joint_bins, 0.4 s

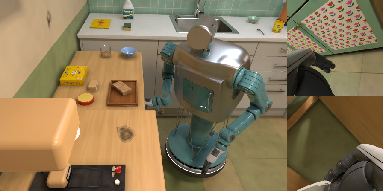R joints -17 22 -28 128 107 87 -86, 346 -332 585, 33 -45 -83, 50 -66 56, 3, tips 13 34 125, 25 51 126, 6 52 125. L joints -28 11 -9 121 -14 -35 23, 290 220 448, 0 0 -100, -100 0 0, 96, tips 15 12 123, 21 -106 124, 4 -106 125. Torso joints 86. Camera 1169 469 1519, -61 -54 -58, -68 73 3

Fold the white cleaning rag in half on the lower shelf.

125 128 140 128 132 104 124 0 128 128 128 128 128 128 128 128 128 128 128 128 128 128 128 128 255 128 128 128 128 128 128 128 128 128 128
